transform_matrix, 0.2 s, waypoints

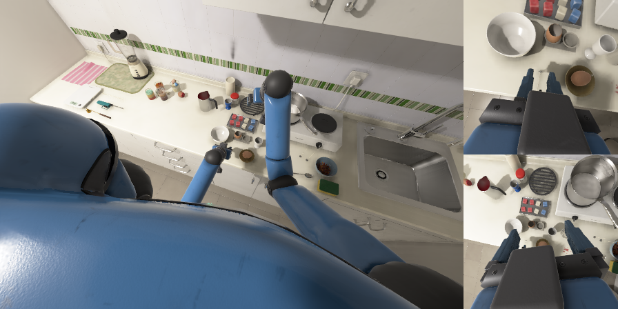R 596 68 362, 53 20 -82, 34 -94 0, 94. L 487 192 79, 67 1 -74, 1 -100 -1, 30. Camera 90 21 836, 43 15 -89, 33 -94 0
right matrix: 0.773 0.342 0.535 0.596 0.279 -0.940 0.198 0.068 0.570 -0.003 -0.821 0.362; gripper: 0.094
left matrix: 0.742 0.014 0.670 0.487 0.007 -1.000 0.013 0.192 0.670 -0.005 -0.742 0.079; gripper: 0.030

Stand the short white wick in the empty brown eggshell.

right matrix: 0.773 0.342 0.535 0.596 0.279 -0.940 0.197 0.068 0.570 -0.003 -0.822 0.362
left matrix: 0.710 0.014 0.704 0.469 0.008 -1.000 0.012 0.189 0.704 -0.002 -0.710 0.074
